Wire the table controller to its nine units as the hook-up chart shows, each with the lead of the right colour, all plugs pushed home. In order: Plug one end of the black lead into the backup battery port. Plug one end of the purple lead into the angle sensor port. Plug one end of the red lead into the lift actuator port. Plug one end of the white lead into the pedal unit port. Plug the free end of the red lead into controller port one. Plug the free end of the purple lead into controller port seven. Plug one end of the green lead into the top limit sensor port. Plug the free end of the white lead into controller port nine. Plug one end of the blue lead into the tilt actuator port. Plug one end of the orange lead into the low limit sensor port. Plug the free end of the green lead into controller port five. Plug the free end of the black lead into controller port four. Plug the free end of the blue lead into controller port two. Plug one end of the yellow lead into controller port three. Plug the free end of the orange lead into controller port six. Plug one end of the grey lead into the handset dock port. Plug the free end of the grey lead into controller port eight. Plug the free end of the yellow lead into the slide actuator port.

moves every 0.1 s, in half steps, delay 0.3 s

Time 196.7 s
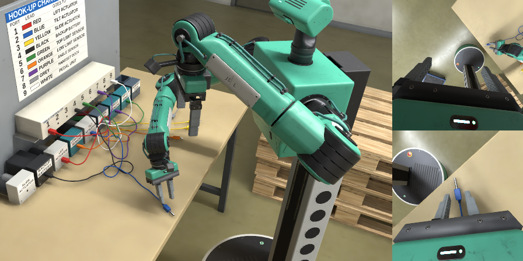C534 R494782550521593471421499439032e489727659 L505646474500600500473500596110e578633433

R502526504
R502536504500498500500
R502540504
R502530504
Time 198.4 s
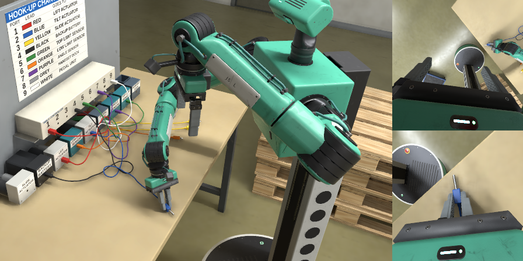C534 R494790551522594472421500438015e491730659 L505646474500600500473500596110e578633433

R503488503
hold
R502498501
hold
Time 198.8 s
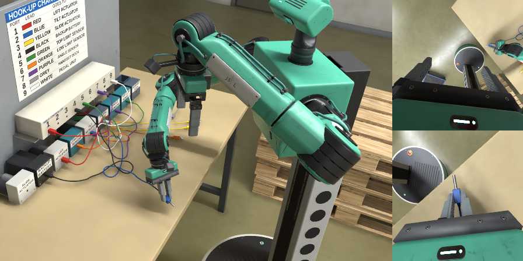C534 R494781551522594472421500438015e489726659 L505646474500600500473500596110e578633433

R491486498498506499500
R475470495500514500500
R464454494500528500500
R457444493500542500500
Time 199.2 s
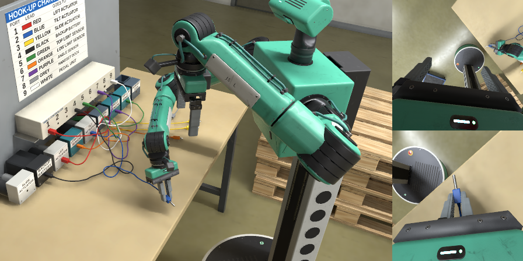C534 R494780551522593472421500439015e489726659 L505646474500600500473500596110e578632433

R450442498502550501500
R445444504502554501500e488476508
R443446513499556502500
R442450520499556502500
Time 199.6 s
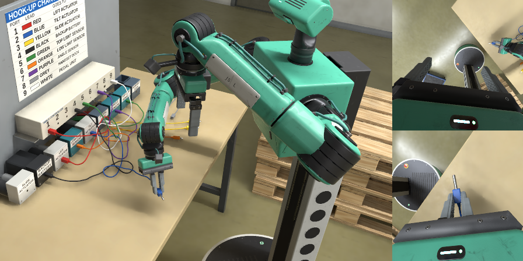C534 R485770549514593467408500460015e488723660 L505646474500600500473500596110e578632433

R444454527500554500500
R444460534501554498500
R444464540500556500500
R443466544502556501500
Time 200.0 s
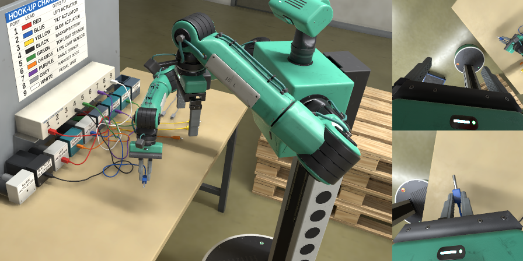C534 R470757553497593465400500508015e486718664 L505646474500600500473500596110e578633433

R442468546502554501500
R444470547500554500500
R444474547500556500500
R444478547501554498500e496484507
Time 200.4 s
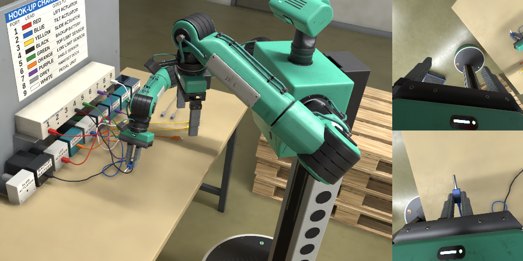C534 R457750562483594469412500548015e486715669 L505646474500600500473500596110e578633433

R444480550501554498500
R444484553502556501500
R444488553502556501500
R441492553500554500500
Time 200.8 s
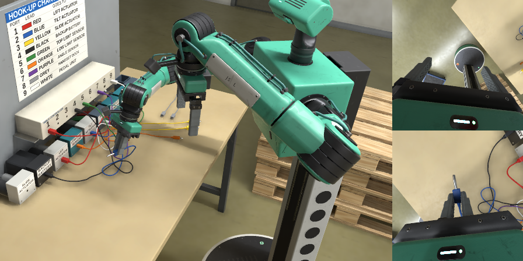C534 R444745573473594479440501580015e486712672 L505646474500600500473500596110e578632433

R443496554500554500500
R446500554500554500500
R446502554500554500500
R444506555500554500500e493494489
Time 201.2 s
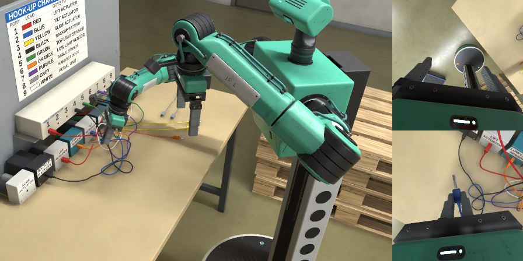C534 R431744585467594492479501598015e486712673 L505646474500600500473500596110e578632433

R440506557500552500500
R432508561500550500500
R426514559500534500500
R423518550502514501500
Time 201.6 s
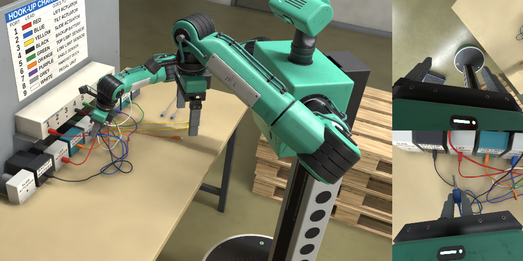C534 R418745597468594506521501598015e485711671 L505646474500600500473500596110e578632433

R436516538500504503500
R454512525
R470506514
R484502507
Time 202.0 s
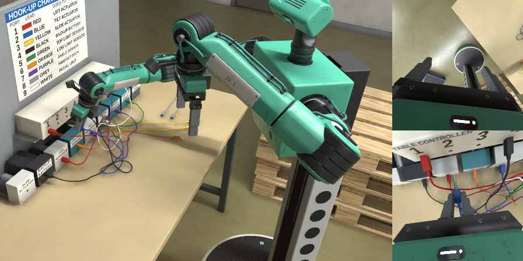C534 R403749607470595512537500593015e484710669 L504646474500600500473500596110e578632433

R492500504
R499500502
hold
hold
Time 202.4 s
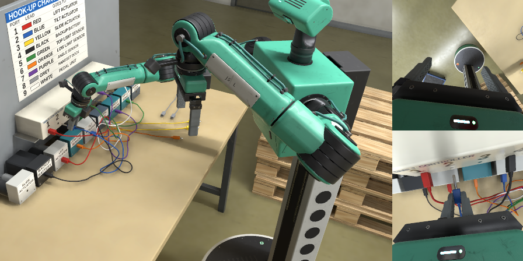C534 R397750610469594511537501593015e483709667 L505646474500600500473500596110e578632433

hold
hold
hold
hold
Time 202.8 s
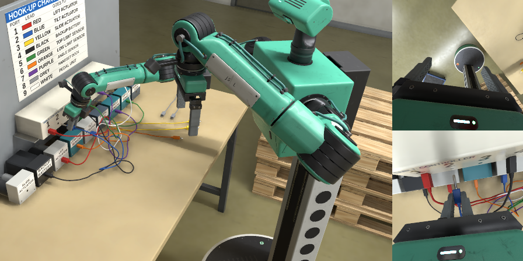C534 R397751610469594511537501593015e483709667 L505646474500600500473500596110e578632433

R496498502
R492498504
R491498505
R491498505
R491498505
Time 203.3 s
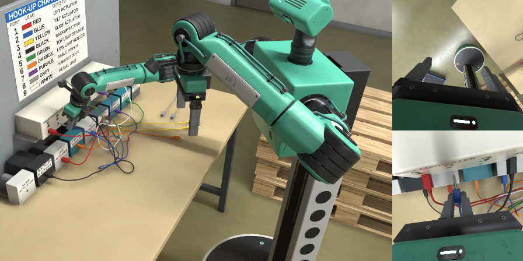C534 R396751610469594511537501593015e482709666 L505646474500600500473500596110e578632433

R489498507
R485496509
R482496509500500500500
R480498509
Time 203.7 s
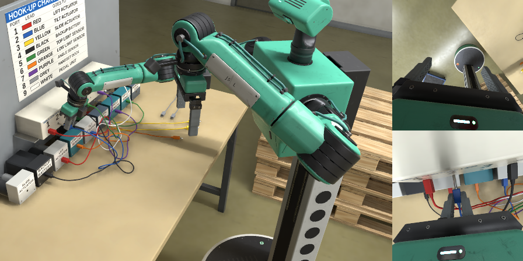C534 R394751611469594511537501593015e482709665 L505646474500600500473500596110e578632433

R480498509
R480498509
R478498511
R478500511
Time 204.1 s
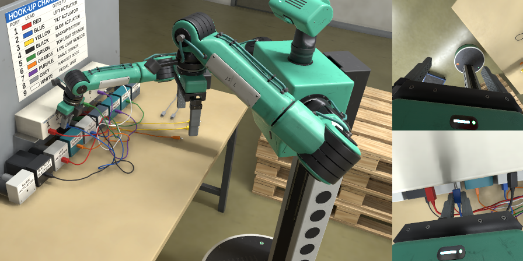C534 R390750612470595511537501593015e481707663 L505646474500600500473500596110e578632433

R482500509
hold
hold
R497498503
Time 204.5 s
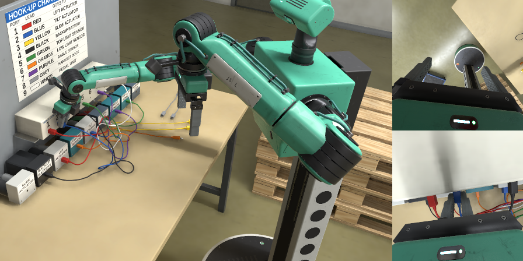C534 R387750613470595511537500593015e480706661 L505646474500600500473500596110e578632433

R503498503e499496504
R504498501e499496504
hold
hold
hold
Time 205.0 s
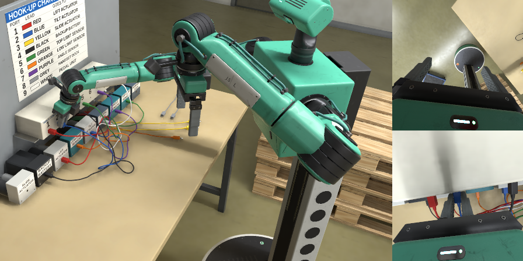C534 R387751614470595511537501593015e480706661 L504646474500600500473500596110e578632433

hold
hold
R504498501
R506498499
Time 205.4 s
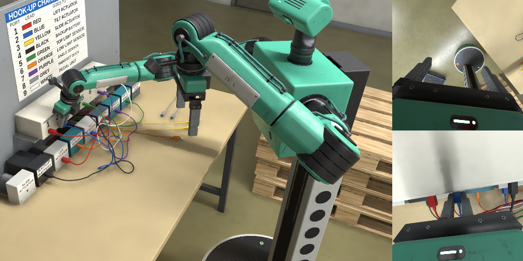C534 R387751614469595511537501593015e480706662 L504646474500600500473500596110e578633433

hold
hold
R507498501498500499514
R507498501498500499513
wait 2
R506488499
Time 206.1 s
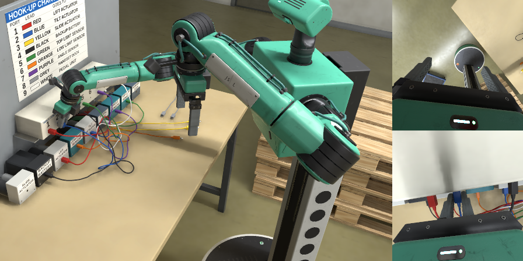C534 R387751613469595511536501593027e480706662 L504646474500600500473500596110e578633433

R514470496
R532452495500498500500
R556444494500492500500
R575454500500476500500
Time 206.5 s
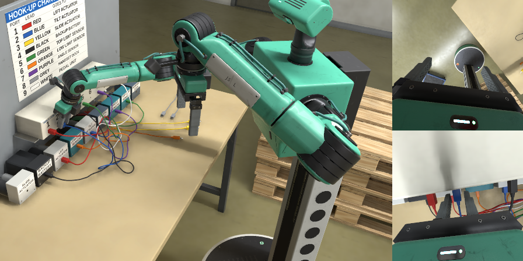C534 R388749613470595511536501593028e480705663 L504646474500600500473500596110e578633433

R586476506500458500500
R589492511500446500504e535504580
R585500513501442498500e538500577
R581502517501442498500e540498574
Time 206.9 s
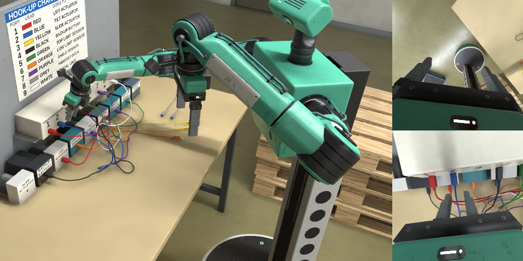C534 R401739612467594507524501597028e485706676 L505646474500600500473500596110e578633433

R580504522498440499500
R578508528498440499500
R577510532498440499500
R573512537498440499500
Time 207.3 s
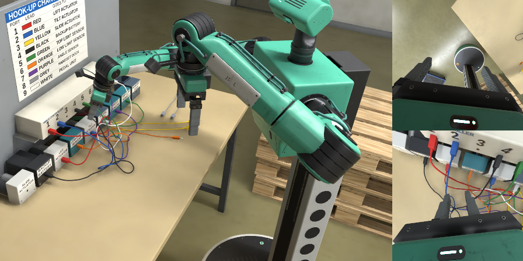C534 R419739615467594493480500598032e495705694 L505646474500600500473500596110e578633433

R571514543500440500500
R569516546500442500500
R567518547498442499500
R566518549498440499500
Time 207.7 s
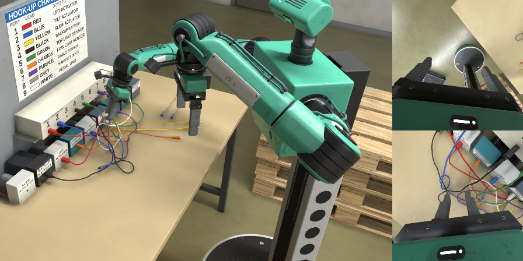C534 R434741621472594481444500583032e504703706 L505646474500600500473500596110e578632433

R563518549500442500500
R564518548500442500500
R564518548500442500500
R563518549500442500500
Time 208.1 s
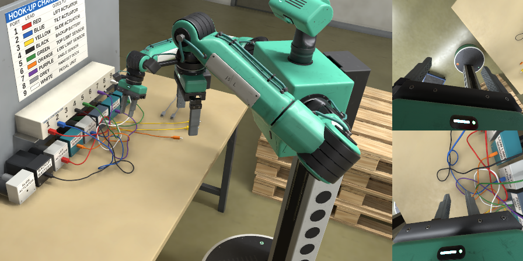C534 R448745632483594470413500550032e517697720 L505646474500600500473500596110e578632433

R563518549500440500500
R564518548500442500500
R564518548500442500500
R564518548501442498500
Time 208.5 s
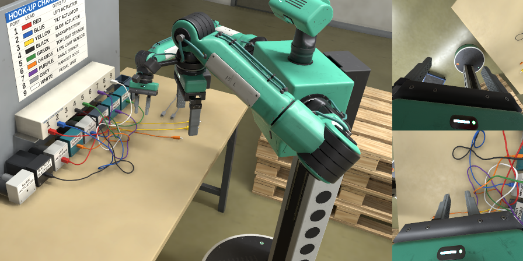C534 R462749642497594466400499507032e528690728 L505646474500600500473500596110e578632433

R563518549501442498500
R562518548500440500500
R563520549500440500500
R562522548500442500500
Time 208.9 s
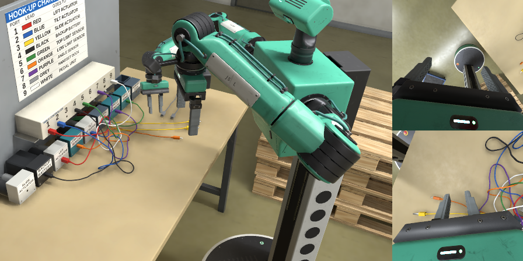C534 R476754653512594468407499463032e536683733 L505646474500600500473500596110e578632433

R560526547500442500500
R557532547500442500500
R554538547500442500500
R551542545501442498500
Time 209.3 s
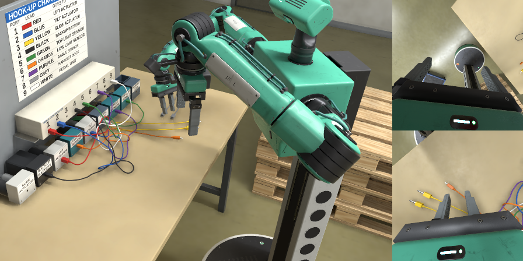C534 R490759664525594477433499426032e542676735 L505646474500600500473500596110e578632433

R549546545501442498500
R546548545500444500500
R543552543500446500500
R536546535500458500500
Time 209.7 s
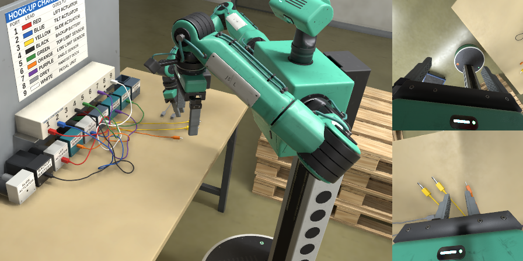C534 R503769675533594492477500403032e545673736 L505646474500600500473500596110e577632433

R525534526500474500500
R516520518500488500500
hold
hold
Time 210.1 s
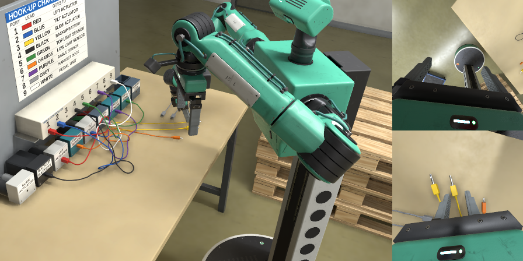C534 R510779683534594503511499401032e545673736 L505646474500600500473500596110e577632433

hold
hold
hold
R501498498
R500498497
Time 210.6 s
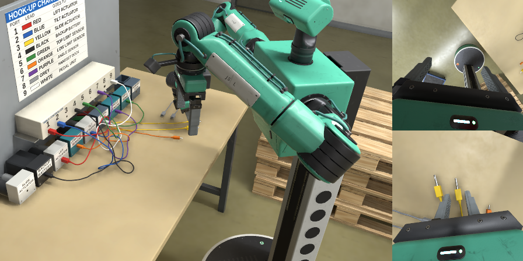C534 R512782685534594505516499401032e545673736 L505646474500600500473500596110e577632433

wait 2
R503500500
R503502500
R502512501
R499526502
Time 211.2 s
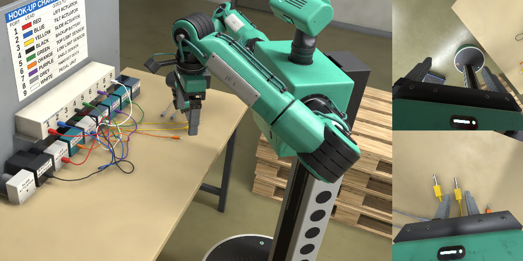C534 R512782685534594505516499401032e545674736 L504646474500600500473500596110e577632433

R500538500
R500540500500498503500
R500530500
R501518498
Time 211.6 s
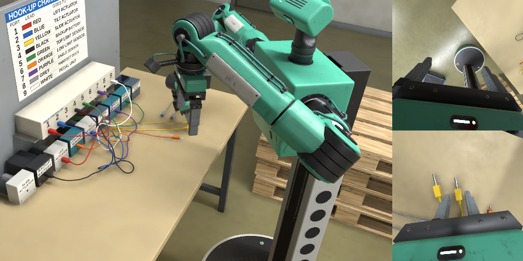C534 R512785685534594505516499401032e544676736 L505646474500600500473500596110e577632433

R503508500
hold
hold
R501498498500500500468
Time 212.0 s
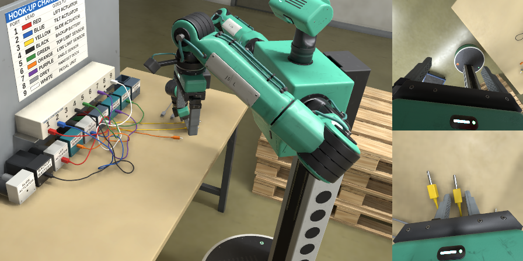C534 R511792685533594505517500401032e542681735 L504646475500600500473500596110e577632433

hold
hold
hold
R501496498
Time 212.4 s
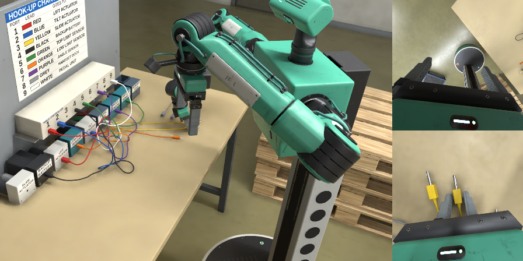C534 R511793685533594505517500401015e542681735 L505646474500600500473500596110e577632433

R501478498
R502460501
R502450501
R503448500
R503466500
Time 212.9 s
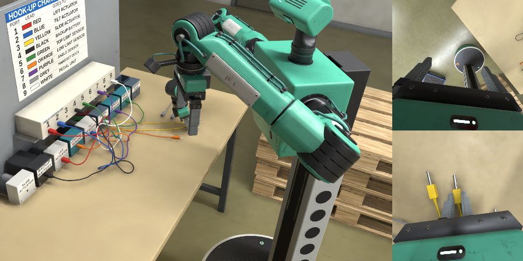C534 R511791685533594505517500401015e542680735 L504646475500600500473500596110e577632433

hold
hold
hold
hold
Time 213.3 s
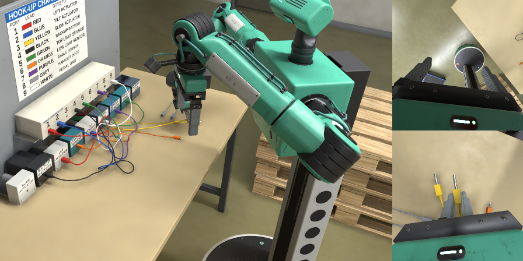C534 R511781685533594505517500401015e545673736 L505646474500600500473500596110e577632433

hold
R514484489500506500500
R529466477500512500500
R540452463500526500500
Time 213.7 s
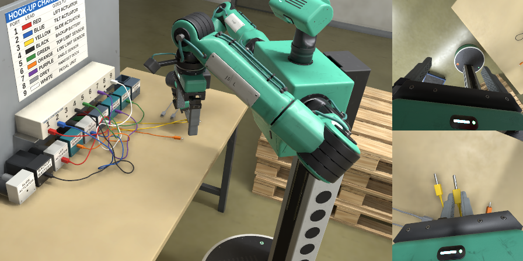C534 R511781685533594505517500401015e545673736 L505646475500600500473500596110e577632433

R545446451500542500500e529468506
R540446442500550500500e526476503
R528452435500552500500e516484503
R514464426498554499500e500500500
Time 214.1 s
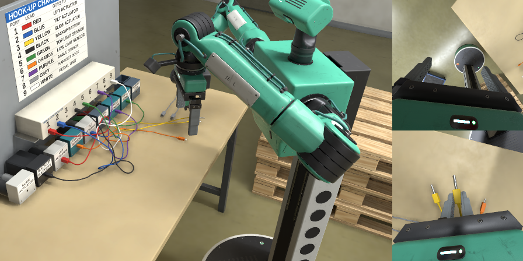C534 R518774679534594500501500400015e547668736 L504646475500600500473500596110e577632433

R501472420498554499500e487514500
R487480417498554499500e477534497
R480484417500554500500
R480486417500554500500
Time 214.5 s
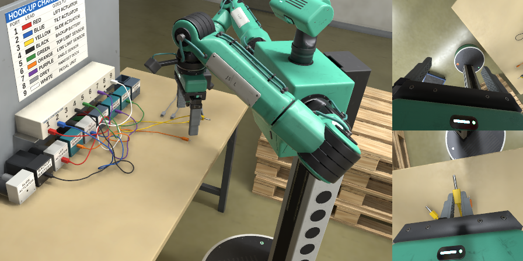C534 R522764664531594487461500408015e551664737 L505646474500600500473500596110e577633433

R480486417500554500500
R477486417500554500500
R477486417499554502500
R475486420499554502500
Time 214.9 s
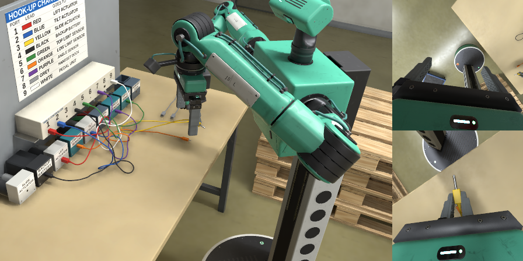C534 R517761643522594474424500435015e543675735 L504646474500600500473500596110e577632433

R468484422500556500500
R463484426500556500500
R457484429500554500500
R451482434500554500500
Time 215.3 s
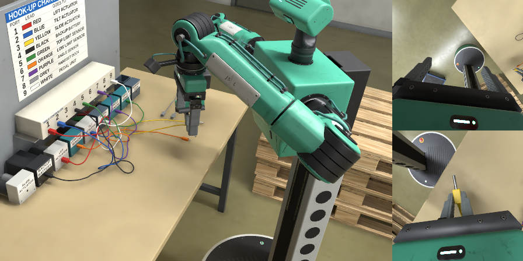C534 R510757625509594467404500472015e533689731 L505646474500600500473500596110e577632433

R445480437500554500500
R440480443500554500500
R434480451500556500500
R432478457499554502500
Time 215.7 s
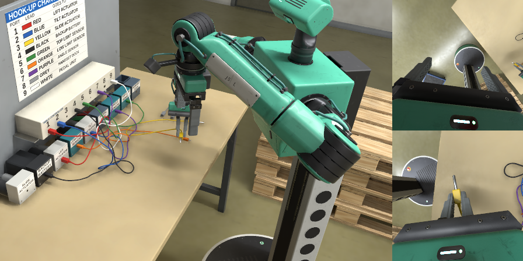C534 R501754612498594466400500508015e524700723 L504646474500600500473500596110e578632433

R428478462499554502500
R424480469500554500500
R424482476500554500500
R420484484502554501500
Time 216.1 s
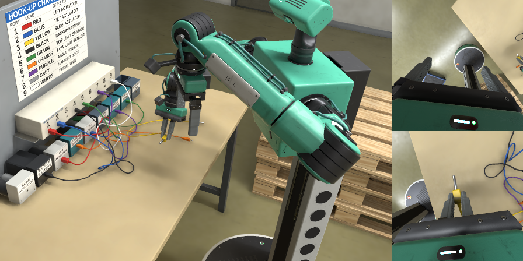C534 R485750601484594469412501548015e512711711 L505646474500600500473500596110e578632433

R420486494502554501500e464506452
R419488504499554502500
R418490515499554502500
R420494525500554500500
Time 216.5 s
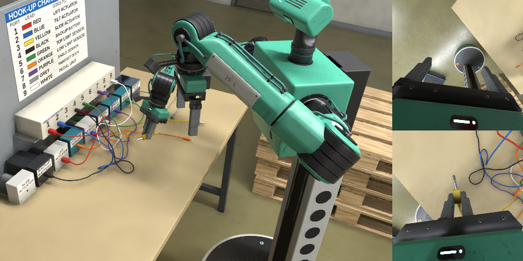C534 R468746597473594479439501580015e503716698 L505646474500600500473500596110e578632433

R422498532500554500500
R424500536500554503500
R425500542500554503500
R426500543500552500500
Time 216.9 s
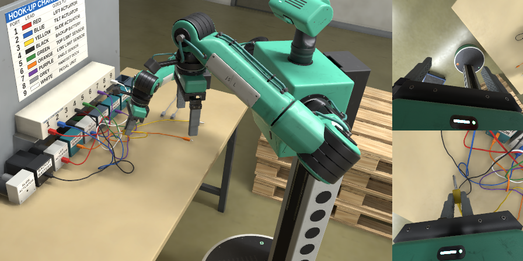C534 R447745601467594493482502598015e497717690 L505646474500600500473500596110e578632433

R422498545500550500500
R414502546500540500500
R409508545500526503500e481486479
R410514540500512503500
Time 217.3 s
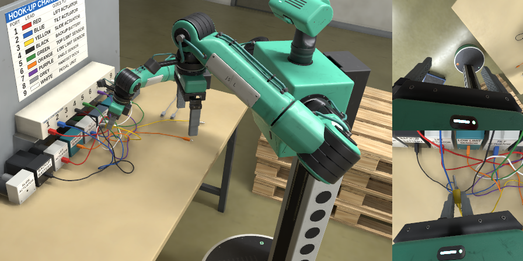C534 R429745611467594506523502597015e494717685 L505646474500600500473500596110e578632433

R418516537
R439514527
R459510518
R477506509
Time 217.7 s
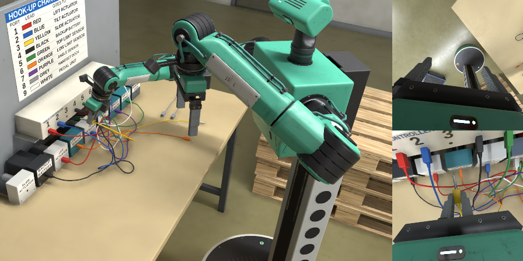C534 R412748619468594511535502594015e491715682 L505646474500600500473500596110e578633433

R488502505
R495500503
hold
hold
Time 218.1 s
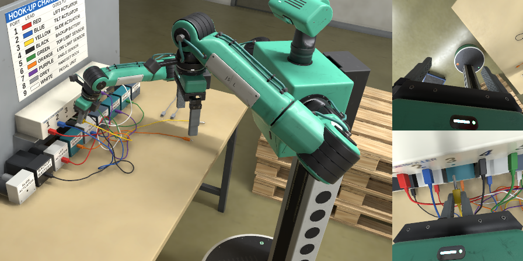C534 R403750622467594510535502594015e489714679 L505646474500600500473500596110e578633433

hold
hold
R503498503
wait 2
R502498501
R502498501500502500500
